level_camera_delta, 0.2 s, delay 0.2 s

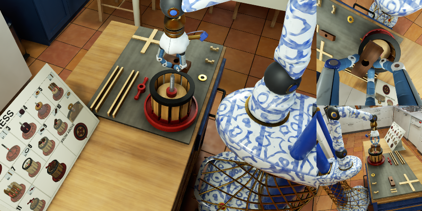R 55 686 717, 6 99 14, -42 15 -90, 29, tips 0 -34 147, 10 13 142, -12 12 142. Base. Camera 938, 0 79 62, 100 0 0

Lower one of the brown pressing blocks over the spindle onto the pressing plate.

R490508466500490498485t500520493i495487496m503489497 B500500500
